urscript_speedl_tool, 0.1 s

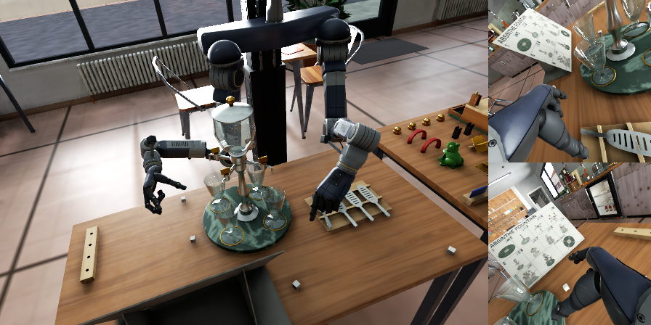R -305 645 687, 78 37 -50, -54 0 -84, 96, tips 15 -11 124, 24 104 125, 6 104 125, -10 40 66, -22 39 59. L 177 671 622, -3 100 2, 77 1 64, 72, tips 16 12 123, 15 -105 124, 6 -44 74, -10 -41 66, -21 -39 60. Base. Camera 765, -6 61 79, 99 10 0

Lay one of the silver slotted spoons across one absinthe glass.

speedl(in_tool([0.000, 0.000, 0.000, 0.00, 0.00, 0.00]), a=5) # right
rq_move(0) # right
set_thumb([0.000, 0.000, 0.000]) # right
set_index([0.000, 0.000, 0.000]) # right
set_middle([0.000, 0.000, 0.000]) # right
set_ring([0.000, 0.000, 0.000]) # right
set_little([0.000, 0.000, 0.000]) # right
speedl(in_tool([0.005, 0.035, 0.013, -0.03, 0.13, 0.08]), a=5) # left
rq_move(95) # left
set_thumb([-0.005, -0.086, 0.010]) # left
set_index([0.000, 0.056, 0.010]) # left
set_middle([0.000, 0.000, 0.000]) # left
set_ring([0.000, 0.000, 0.000]) # left
set_little([0.000, 0.000, 0.000]) # left
set_base([0.000, 0.000, 0.00])
